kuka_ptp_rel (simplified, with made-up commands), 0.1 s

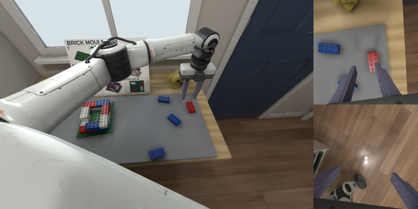R joints 88 108 -91 120 -91 87 -123, 271 -500 121, 0 0 -100, -71 -71 0, 128. L joints 83 3 -82 51 -99 92 73, 572 33 101, -2 0 -100, 44 -90 -1, 46. Torso joints 348. Base. Head 22 51. Camera 141 28 531, 58 24 -78, 38 -93 0

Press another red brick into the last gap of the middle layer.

R: PTP_REL {A1 -0.01, A2 -0.03, A3 -0.02, A4 -0.05, A5 0.00, A6 -0.02, A7 -0.02}
L: PTP_REL {A1 0.09, A2 -1.74, A3 -0.01, A4 -3.01, A5 -0.04, A6 -0.30, A7 -0.59}
